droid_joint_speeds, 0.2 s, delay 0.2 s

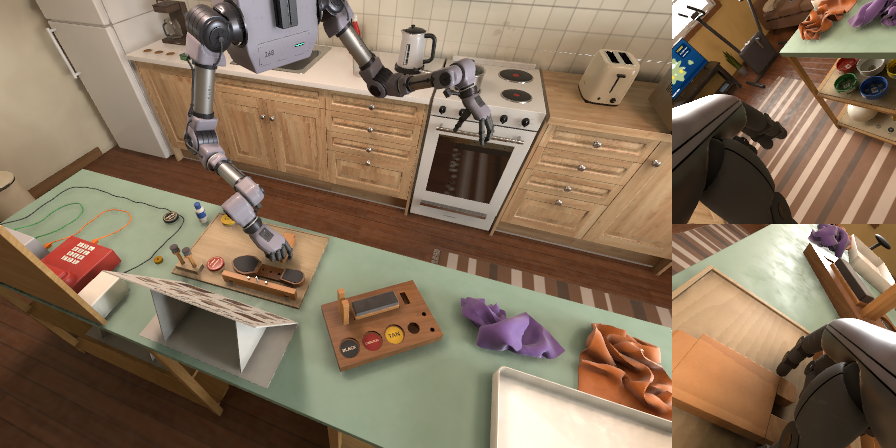R joints -11 20 96 36 -51 -28, 401 -343 25, 0 0 -100, 92 40 0, 46, tips 15 5 124, 24 87 126, 5 44 74, -11 40 66, -27 38 59. L joints 24 25 91 25 -78 0, 592 425 256, 0 0 -100, -100 0 0, 96, tips 15 12 123, 26 -105 124, 5 -106 125, -16 -106 122, -40 -102 103. Torso joints 757. Base. Camera 1052 -650 892, -52 46 -72, 67 74 -1

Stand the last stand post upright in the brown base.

[0.00, 0.00, 0.00, 0.00, 0.00, 0.00, 0.59, -0.002, 0.023, 0.000, -0.008, -0.024, 0.000, 0.000, 0.000, 0.000, 0.000, 0.000, 0.000, 0.000, 0.000, 0.000, 0.00, 0.00, 0.00, 0.00, 0.00, 0.00, 0.00, 0.000, 0.000, 0.000, 0.000, 0.000, 0.000, 0.000, 0.000, 0.000, 0.000, 0.000, 0.000, 0.000, 0.000, 0.000, 0.000, 0.000, 0.000, 0.00]
